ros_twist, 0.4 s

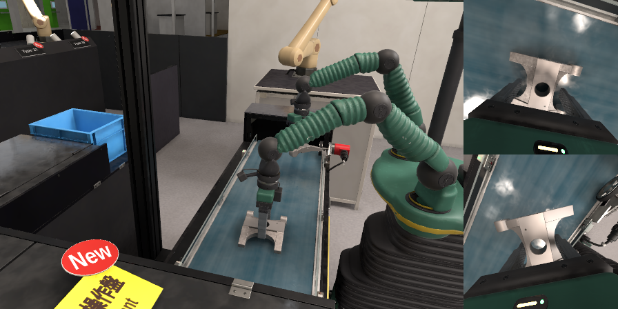R 507 -118 125, 0 0 -100, -71 -71 0, 67. L 559 367 34, 0 0 -100, 2 -100 0, 92. Base. Camera 439 1271 680, 23 -88 -41, -96 -26 3

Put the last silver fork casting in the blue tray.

right_twist: {linear: {x: 0.000, y: 0.000, z: 0.000}, angular: {x: 0.00, y: 0.00, z: 0.00}}
right_gripper: {position: 0.058}
left_twist: {linear: {x: 0.002, y: 0.004, z: -0.031}, angular: {x: 0.00, y: 0.00, z: 0.00}}
left_gripper: {position: 0.092}
cmd_vel: {linear: {x: 0.000, y: 0.000}, angular: {z: 0.000}}
